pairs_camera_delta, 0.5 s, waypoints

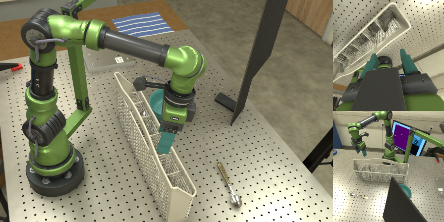R -5 66 862, -23 75 63, -5 63 -77, 59. Camera 924, 5 -73 -68

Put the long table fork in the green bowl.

position x=+5 y=+4 z=+86 rotation rx=-0.1 ry=-21.6 rz=-5.7 grip=-5
